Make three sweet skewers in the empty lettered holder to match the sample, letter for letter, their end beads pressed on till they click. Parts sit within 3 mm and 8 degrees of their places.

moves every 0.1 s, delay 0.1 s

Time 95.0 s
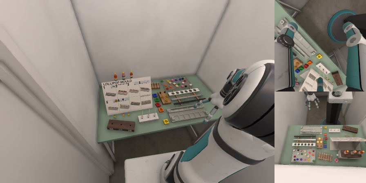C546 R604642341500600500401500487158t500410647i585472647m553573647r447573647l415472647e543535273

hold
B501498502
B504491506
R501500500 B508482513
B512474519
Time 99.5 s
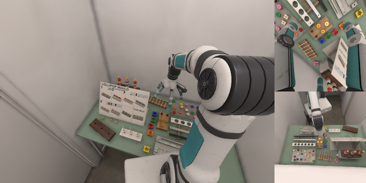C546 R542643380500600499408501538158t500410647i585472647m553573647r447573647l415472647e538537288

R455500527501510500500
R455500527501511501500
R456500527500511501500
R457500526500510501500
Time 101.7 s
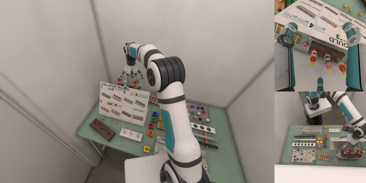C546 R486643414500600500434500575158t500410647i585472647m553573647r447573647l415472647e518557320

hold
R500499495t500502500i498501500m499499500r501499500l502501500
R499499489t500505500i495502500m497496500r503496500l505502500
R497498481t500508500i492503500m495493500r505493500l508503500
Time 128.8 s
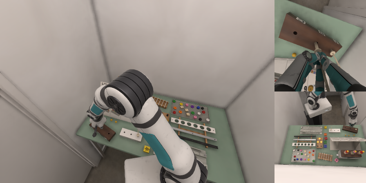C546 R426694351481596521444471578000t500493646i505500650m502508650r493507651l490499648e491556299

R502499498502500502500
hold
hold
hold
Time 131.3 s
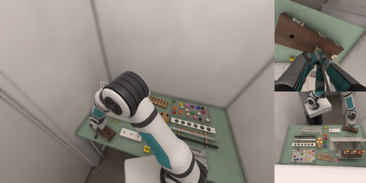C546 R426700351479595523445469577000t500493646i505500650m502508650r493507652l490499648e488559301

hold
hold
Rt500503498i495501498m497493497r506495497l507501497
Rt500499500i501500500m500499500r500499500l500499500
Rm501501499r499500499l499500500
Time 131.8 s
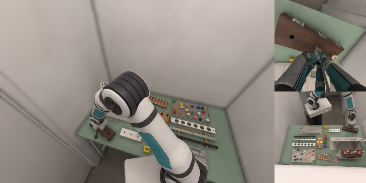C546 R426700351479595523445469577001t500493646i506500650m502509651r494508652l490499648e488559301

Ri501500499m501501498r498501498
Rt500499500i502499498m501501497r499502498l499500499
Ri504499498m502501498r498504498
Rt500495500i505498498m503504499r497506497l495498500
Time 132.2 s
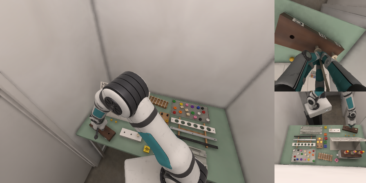C546 R426700351479595523445469577004t500491646i507499649m503510649r492508650l488499648e488559301

Rt500491500i509496498m506505498r496508496l494496499
Rt500488500i510495498m507507498r496507497l493495499
Ri509496499m507506499l494496499
Rt500496500i506497500m505504500l496498500
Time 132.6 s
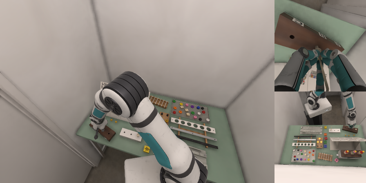C546 R426700351479595523445469577020t500482646i515496646m509515646r488515646l482495647e488559301

Rl498499500
R501497499m501500500
R501494499
R501489499r501500500
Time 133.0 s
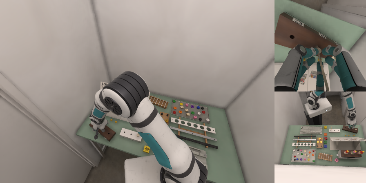C546 R426700351479595523445469577026t500479646i520494646m512517647r487517646l480494647e489558300

R501483499
R502476499
R502471499
R501466500
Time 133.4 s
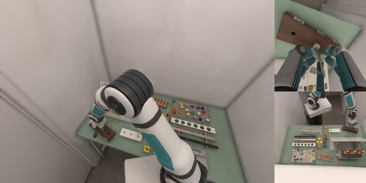C546 R426692351478595523445468577026t500479646i520494646m512517647r488517646l480494647e493553297

R501464500
R501469499
R501478499
R501487499
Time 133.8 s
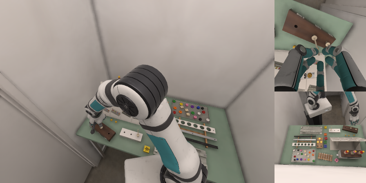C546 R426679351478595523445468577026t500479646i520494646m512517647r488517646l480494647e499548293

hold
R501498499
hold
hold
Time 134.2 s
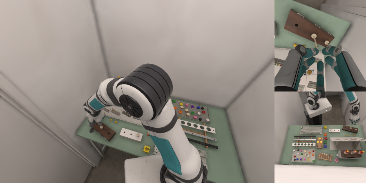C546 R426677351479595523445469577026t500479646i520494646m512517647r488517646l480494647e500548292

R505499499i499500500m499499500r500499500l501500500
R509499498t500503499i495502498m496495498r503495498l506501498
R516498496499500499500t500501500i499500500m499499500r500499500l502500500
R523498494498500498500i498501499m499498499r501498499l502501499
R531499493497500497500t500503498i495502497m497495497r503496497l505502497
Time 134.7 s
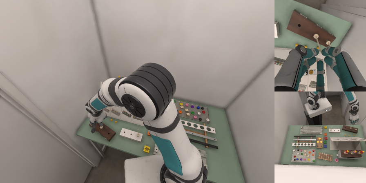C546 R430677350479595522445470578021t500481646i517494646m510515646r489515646l483494646e503546291

R537499492496500497500t500499500i501500500m501500500r500501500l499500500
R543499492496500496500t500502499i497501499m498497499r502498499l503501499
R547498491496500496500t500504498i494502497m496495497r504495497l506502497
R549499490495500495500t500507497i491503495m494492495r505492495l510503495
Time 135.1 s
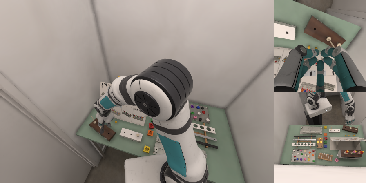C546 R446677346484597517443477579017t500482645i515495645m509513645r490513645l485495645e511542288

R549500490495500495500i493502496m495494496r504494496
R549499490495500495500
R549499490495500495500t500494504i508498505m505507505r496506505l492498505
R549499490496500495500m505507505
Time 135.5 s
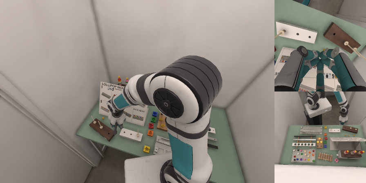C546 R470677341491599509442487580009t500486644i511496643m507509643r493510643l490496643e520538284

R550499490496500495500t500495503m505506504l492498504
R550500490495500495500m502503501
R548504490495500495500r499501500
R536518493497500496500
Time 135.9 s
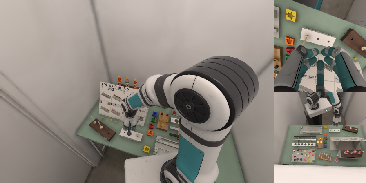C546 R488677338496600503441495581021t500481647i518494647m511515647r489515647l482494647e527536281

R523533496498500497500
R511540499
R504538500
R501531500
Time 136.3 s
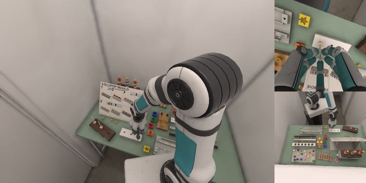C546 R497691336500600500441500581021t500481647i518494647m511515647r489515646l482494647e521541293

R501525499
R502517499
R501510499
R501504499
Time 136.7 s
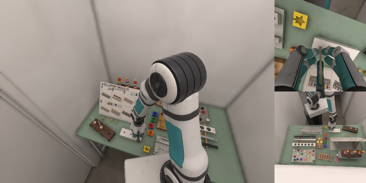C546 R497701336500600500441500581021t500481647i518494647m511515647r489515646l482494647e517545301

hold
hold
hold
Rt500504500i496501500m498497500r502497500l504501500
Rt500505500i495502500m497496500r503496500l505502500
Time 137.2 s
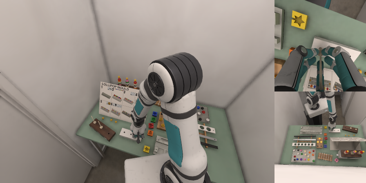C546 R497701336500600500441500581021t500481647i518494647m511515647r489515647l482494647e516545301

Rt500505500i495502500m497496500l505502500
Rt500505500i494502500m497495500r503496500l506502500
Rt500505500i494502500m497495500r503496500l506502500
Rt500505500i494502500m497495500r503496500l506502500
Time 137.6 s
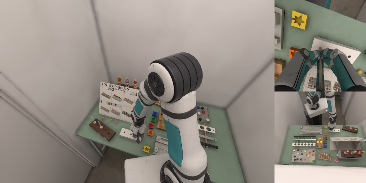C546 R497701336500600500441500581009t500488647i512496648m508510647r492511647l488496648e516545301

Rt500506500i492502501m496495500r503495500l507502501
Rt500507499i492502501m495493501r504494500l508502501
Rr505493501l508502500
Rt500507496i489503496m495492495r505493497l511503496
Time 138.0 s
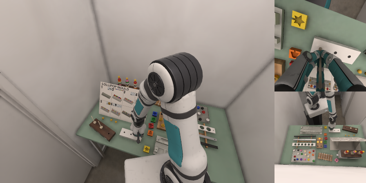C546 R497701336500600500441500581002t500491648i509497651m505508651r495508650l491498651e516545301

Rt500509494i484505492m492488491r507490491l516505492
Rt500513492i478507488m488483487r510485486l522507488
Rt500514492i477508487r511485486l523507487
R501498499t500513493
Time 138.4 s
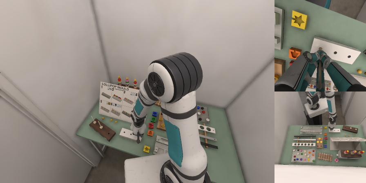C546 R497701336500600500441500581000t500493647i507498651m504507649r495507648l493498651e516545301

R501495499t500512493
R501490499r510485488
R501484499
R501478499
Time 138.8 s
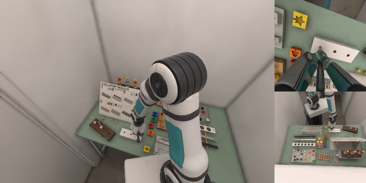C546 R497698336500600500441500581000t500493647i507499650m504507650r495508648l493498651e518543297

R500473499
R491475499
R475483501
R463492503r511484488l523508487
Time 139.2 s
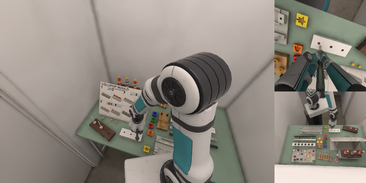C546 R491688336500600501441499581000t500493647i507499650m504507650r495508648l493498651e520539290

R458498504
R456500504
R456500503
R457500503
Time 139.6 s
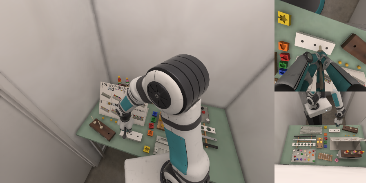C546 R473688338501600501441500581000t500493647i507499650m504508650r495508648l493499650e512543293

R457500503t500510494m488482487
R457500504
R459499503
R462499503
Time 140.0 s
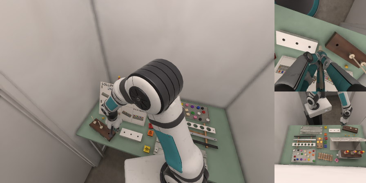C546 R454688340501600500441500581000t500493647i507499650m504508650r496508648l493499650e503547295

R467499502
R474502502
R483507502
R491509501
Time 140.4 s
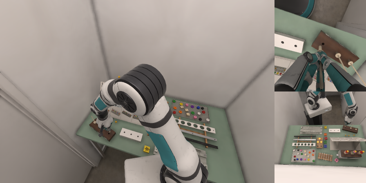C546 R442690341500600500441500581000t500493647i507499650m504508650r496508648l493499650e496552298

R497508500
R500504499
hold
hold
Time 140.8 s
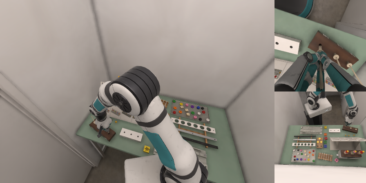C546 R441692341500600500441500581000t500493647i507499650m504508650r496508648l493499650e494553299

hold
R502500499
R501501499i478507487m487482486r511485488l522508487
R501502498
R501503498
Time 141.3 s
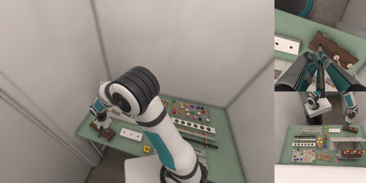C546 R441693341500600500441500581000t500493647i507499651m504508650r496508648l493499650e494553299

hold
R501501499
Rt500509495i477508487
hold
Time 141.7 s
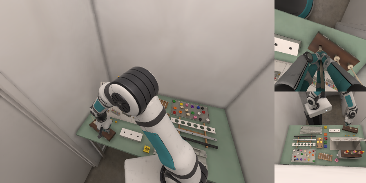C546 R441694341500600500441500581000t500493647i508499651m505508650r496508648l493500650e494554299

hold
hold
R500499500
R500500500
hold
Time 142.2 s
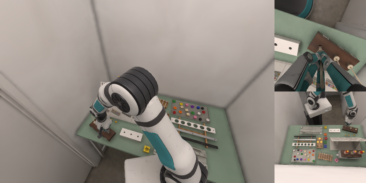C546 R441694341500600500441500581000t500493647i508499651m505508650r496508648l493500650e493554299

R501501499
R501502498i476508486m485482486r509485489
R501503499
R502504499
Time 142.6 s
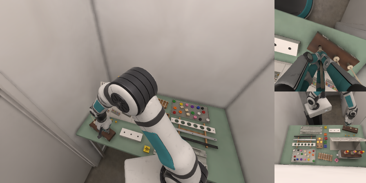C546 R440695341500600501441499581000t500493647i507499651m504508650r496508648l493500650e493554300

R502504499
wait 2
R502501499
R502498499
R502498498
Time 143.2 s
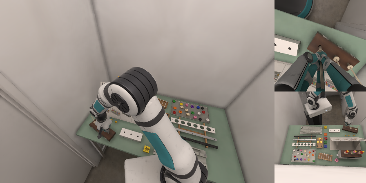C546 R441694341500600501441500581000t500493647i507499650m504508650r496508648l493500650e493554299

R502498497
hold
Rt501508495m485481485r509486489
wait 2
Rt501508496r510485489
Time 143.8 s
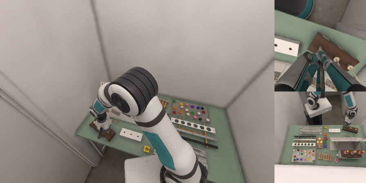C546 R441694340500600500441500581000t500494647i507500650m504508650r496508647l493500650e493554299

R501501500
R501502500
R501502499
R502502499
R502502499
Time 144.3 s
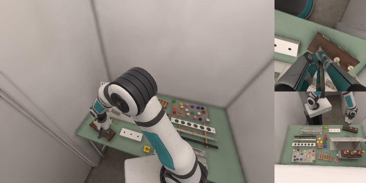C546 R441695340500600500441500581000t500494647i507500650m504508650r496508648l493500650e493555299

hold
hold
R501499499
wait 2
R501500499
R501502499
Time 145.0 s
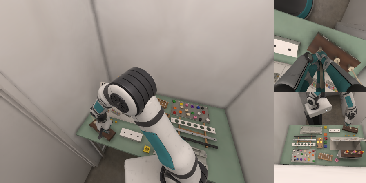C546 R441696340500600500441500581000t500494647i507500650m504508650r496508648l493500650e493555300

R501504499
R501506500
R501507500
R501506499
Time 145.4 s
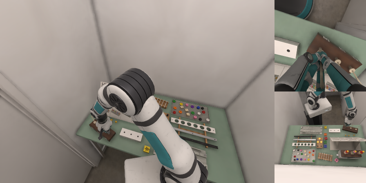C546 R441699340500600500441500581000t500494647i507500650m504508650r496508648l493500650e491556301

R501504499
R502503498i476508486m484480484r510486490
hold
R501501498
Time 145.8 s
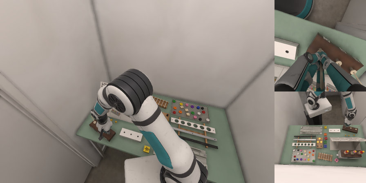C546 R441700340500600501441500581001t500494647i507500650m504508650r496508648l493500650e491557301

hold
hold
Rt501506496i482506490m488484488r508489492l517506491
Rt500502499i494502497m496495497r503496498l506502498
Rt500499500i501500500m500500499r500501500l500500501
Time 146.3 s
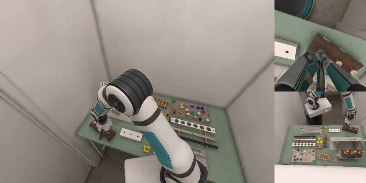C546 R441700340500600501441500581001t500494647i507500650m504508650r496509648l492500651e490557301

Rm501501499
Rt500499500i503499499m501501498r500500499l499499498
Rt500499500i504499498m501501499r500500499l500499497
Rt500497500i509497500m502502499r499502499l498499497
